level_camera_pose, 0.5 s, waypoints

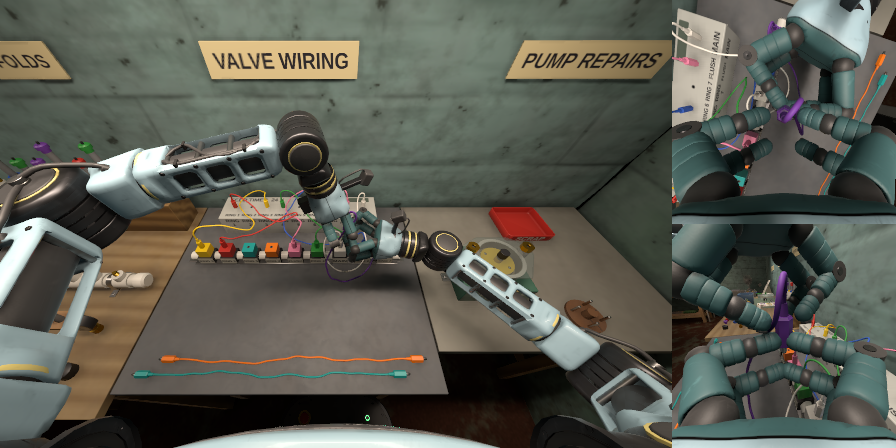R 8 390 319, -98 -4 21, 21 0 98, 3, tips 19 -9 106, 19 10 106, -19 4 109, -19 -4 109. L 9 373 313, 26 96 10, 28 3 -96, 22, tips 19 19 109, 19 -20 109, -19 -19 109, -19 19 109. Base. Head 0 49. Camera 591, 0 75 66, 100 0 0
R502597330402496521521500598003t500500500i500500500m500500500r500500500 L502593328526596510528503404022t500500500i500500500m500500500r500500500 B500500500 E500500

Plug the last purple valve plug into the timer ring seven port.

R502597330402496521521500598000t500514487i500479478m500476471r500524471 L502594328520597511531504405023t500501501r500499500
